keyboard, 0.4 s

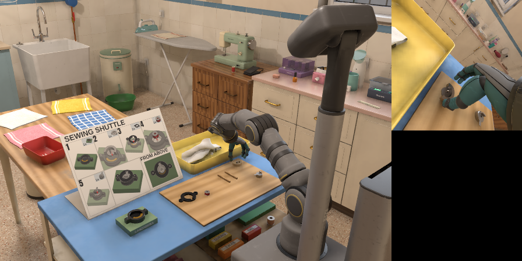R 181 790 1475, 0 100 0, 84 0 54, 52, tips 13 7 104, 18 72 105, 3 72 105. Base. Camera 833, 0 41 91, 100 0 0

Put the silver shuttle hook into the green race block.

> f10
